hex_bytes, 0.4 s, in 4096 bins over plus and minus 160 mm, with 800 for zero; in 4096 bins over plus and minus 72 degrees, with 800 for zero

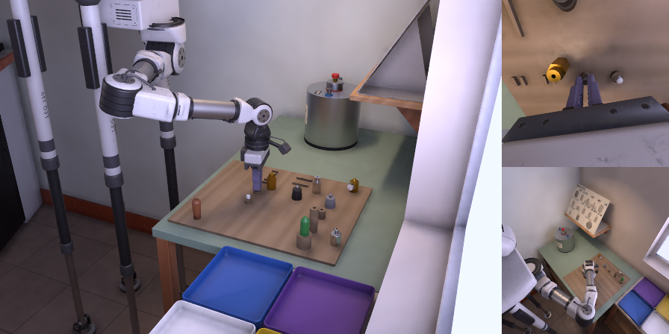R 19 706 1267, 1 100 -1, -25 0 -97, 10. Base. Camera 741, 0 46 89, 100 0 0

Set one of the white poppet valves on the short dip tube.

7ED673554800800800FFE800800800
